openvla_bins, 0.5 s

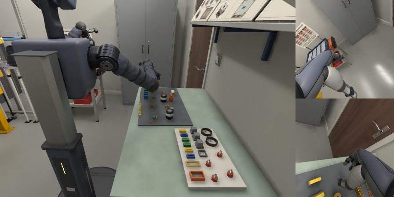R 57 -148 1377, 0 89 46, 71 -32 63, 26, tips 15 18 125, 15 75 126, 6 43 74, -10 40 66, -22 40 59. L -465 -392 1281, 0 89 45, -4 45 -89, 96, tips 15 12 123, 21 -106 124, 4 -106 125, -13 -107 122, -28 -104 102. Base. Camera 572, 0 -89 -45

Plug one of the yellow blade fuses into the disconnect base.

102 127 128 127 191 159 69 128 128 128 128 128 128 128 128 128 128 128 128 128 128 128 128 128 128 128 128 128 255 128 128 128 128 128 128 128 128 128 128 128 128 128 128 128 128 128 128
